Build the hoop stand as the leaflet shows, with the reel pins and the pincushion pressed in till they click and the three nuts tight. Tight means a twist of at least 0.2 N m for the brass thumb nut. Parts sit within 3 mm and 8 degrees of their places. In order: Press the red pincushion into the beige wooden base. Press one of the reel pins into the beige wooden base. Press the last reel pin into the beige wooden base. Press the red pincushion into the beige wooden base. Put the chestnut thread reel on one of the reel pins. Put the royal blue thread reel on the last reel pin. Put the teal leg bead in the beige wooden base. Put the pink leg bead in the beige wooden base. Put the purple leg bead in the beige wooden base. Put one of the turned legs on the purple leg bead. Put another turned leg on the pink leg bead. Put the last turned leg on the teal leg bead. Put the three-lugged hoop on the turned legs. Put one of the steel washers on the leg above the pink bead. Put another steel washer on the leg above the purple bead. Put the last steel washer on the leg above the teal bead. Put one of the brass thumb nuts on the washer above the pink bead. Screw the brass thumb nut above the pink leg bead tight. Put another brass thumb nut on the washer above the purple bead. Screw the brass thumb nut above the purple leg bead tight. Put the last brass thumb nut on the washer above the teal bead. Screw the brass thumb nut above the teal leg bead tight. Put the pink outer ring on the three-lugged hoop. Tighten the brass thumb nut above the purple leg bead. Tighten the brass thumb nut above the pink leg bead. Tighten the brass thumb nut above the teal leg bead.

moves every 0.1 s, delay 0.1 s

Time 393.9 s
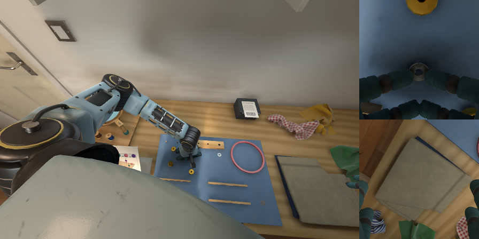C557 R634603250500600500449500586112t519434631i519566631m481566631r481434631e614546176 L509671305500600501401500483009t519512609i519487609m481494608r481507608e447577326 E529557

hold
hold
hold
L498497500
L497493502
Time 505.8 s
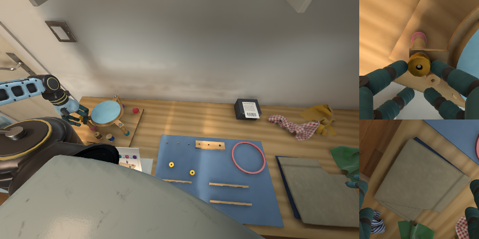C557 R635603250500600500449500586112t519434631i519566631m481566631r481434631e614546176 L380638339504600491595499530024t519520631i519479631m481488631r481513631e383544279 E529557

L494499499500544500500m500505500r500495500
L494499500500544500500m500505500r500495500e500501500
L493499501500544500500i500501500m500505500r500495500e500501499
L493499502500543500500t500497499i500505498m500503498r500497498e500501499
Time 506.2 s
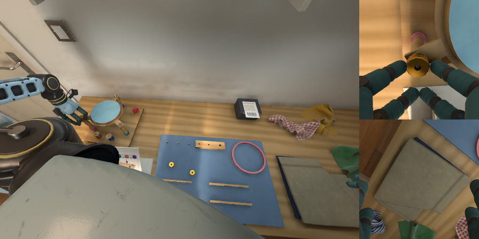C557 R635602250500600500449500586112t519434631i519566631m481566631r481434631e614546176 L377637339498600491597499476025t519520631i519479631m481493631r481508631e383543279 E529557

L493500502500544500500t500493498i500511497m500508496r500492496e500500499
L494500503500544500500t500490497i500516495m500513493r500487493e500500500
L495500504500544500500i500515495m500513493e500501500
L496500505500544500500i500515494m500513493r500487493e500501500
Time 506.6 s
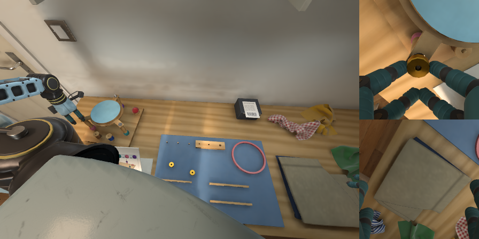C557 R635602250500600500449500586112t519434631i519566631m481566631r481434631e614546176 L374638340494600493570499429020t519517630i519481631m481494630r481506630e383543279 E529557

L497500505500544500500i500515495e500500499
L498500505500544500500t500492497e500500499
L500500505500544500500e499501499
L501500505500544500500
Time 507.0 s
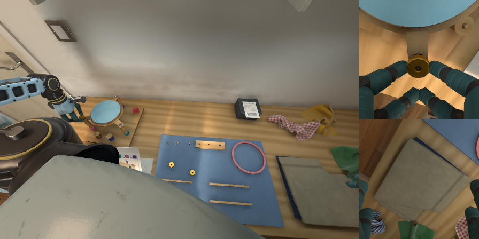C557 R635602250501600500449500586112t519434631i519566631m481566631r481434631e615546176 L373638342491600497523499403019t519517630i519481631m481495630r481506630e383544279 E529557

L502500505500544500500
L503500505500544500500
L504499505500544500500
L505499505500544500500
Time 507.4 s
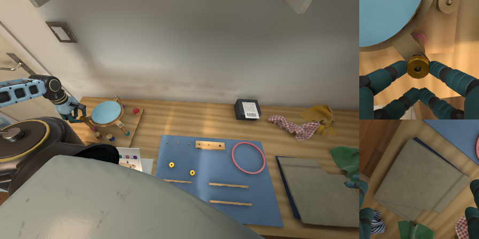C557 R635603250501600500449500586112t519434631i519566631m481566631r481434631e615546176 L372639345491600502468499405020t519517630i519481631m481495630r481506630e383545278 E529557

L505499504500544500500e499503498
L506499503500544500500
L507499503500544500500
L508499502500544500500
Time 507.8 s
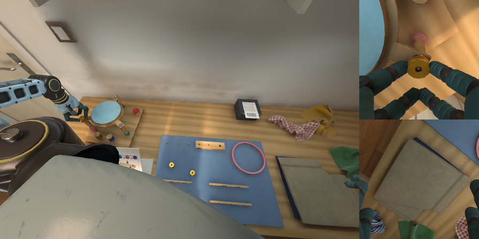C557 R635603250501600500449500586112t519434631i519566631m481566631r481434631e615546176 L374639347493600507423499436020t519517630i519481631m481495630r481506630e383545278 E529557

L508499502500542500500
L507499501500537499500
L506499500500529499500
L504499499500518500500
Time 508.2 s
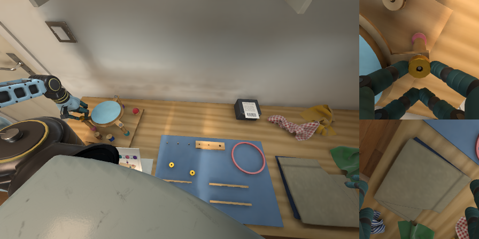C557 R635603250501600500449500586112t519434631i519566631m481566631r481434631e615546176 L376639349498600509402499481019t519518630i519482631m481495630r481506630e383545278 E529557

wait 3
Lt500493498i500510496m500510495r500490495
Lt500498500i500503499m500503499r500497499
Lt500501500i500499500m500499500r500501500
Lt500503500i500497500m500497500r500503500
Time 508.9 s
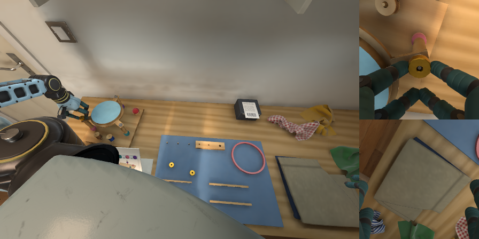C557 R635603250501600500449500586112t519434631i519566631m481566631r481434631e615546176 L376639349498600509400499492020t519519631i519482631m481494630r481506630e383545278 E529557

Lt500504500i500495500m500495500r500505500
Lt500510500i500491500m500483500r500517500
Lt500508500i500495500m500484500
Lt500502500m500487500r500512500
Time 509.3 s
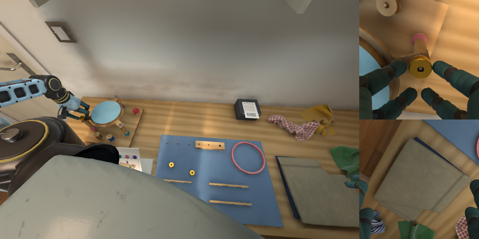C557 R635603250500600500449500586112t519434631i519566631m481566631r481434631e614546176 L376639349498600509400499492031t519525631i519477631m481487631r481513631e383545278 E529557

Lt500497500r500506500
hold
hold
hold
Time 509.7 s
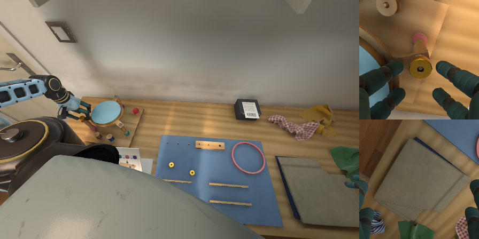C557 R635603250500600500449500586112t519434631i519566631m481566631r481434631e614546176 L376639349498600509400499492035t519526631i519474631m481475631r481525631e383545278 E529557

L499500499500491500500e500503498
L497500499500482500500
L495500498500471500500
L494499497500463500500
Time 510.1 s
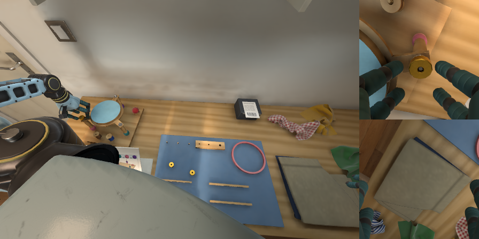C557 R635602250500600500449500586112t519434631i519566631m481566631r481434631e614546176 L376638349497600509402499478035t519525631i519474631m481475631r481525631e383545278 E529557

L493500496500458500500
L493500495501456500500
L494500494501456500500
L494499494500456500500e500500500
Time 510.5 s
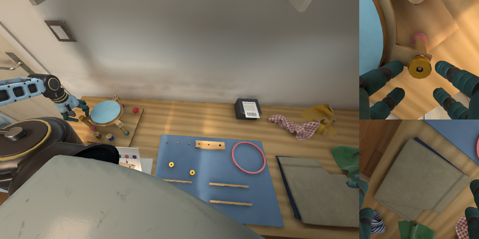C557 R635602250500600500449500586112t519434631i519566631m481566631r481434631e614546176 L373638347493600507426499432035t519525631i519474631m481475631r481525631e383544279 E529557

L496499493500456500500e500501500
L498500493500456500500e500501500
L499500492500456500500
L499500492500457500500
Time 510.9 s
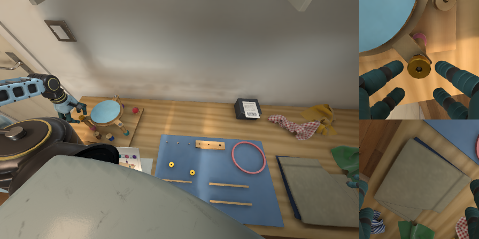C557 R635602250500600500449500586112t519434631i519566631m481566631r481434631e614546176 L372638345491600502473499404035t519525631i519474631m481475631r481525631e383544279 E529557

L500499492500457500500
L501499492500456500500
L503499493500456500500
L504499494500456500500e500501499
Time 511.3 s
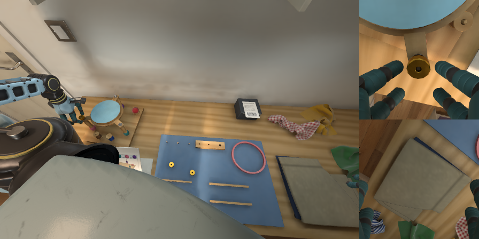C557 R635602250500600500449500586112t519434631i519566631m481566631r481434631e614546176 L373638342491600497527499404035t519525631i519474631m481475631r481525631e383543279 E529557

L504499494500456500500e500501499
L504499493500456500500e499502498
L504500494500456500500
L505500495500457500500
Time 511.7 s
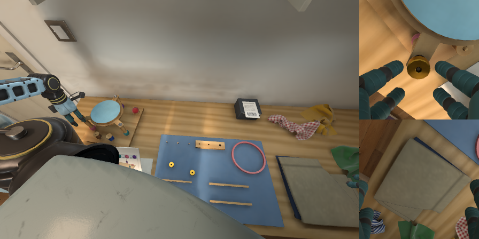C557 R635602250500600500449500586112t519434631i519566631m481566631r481434631e614546176 L375638340494600493574499432035t519525631i519474631m481475631r481525631e383544279 E529557

L506500496500457500500
L506499498500456500500
L506500499500456500500
L506500499500456500500
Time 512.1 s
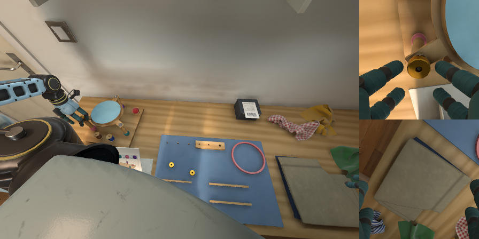C557 R635603250500600500449500586112t519434631i519566631m481566631r481434631e614546176 L377639339499600490598499481035t519525631i519474631m481475631r481525631e383544279 E529557

L507500500500456500500e500501498
L507499500500458500500e499502497
L506499500500463500500
L504499500500471500500
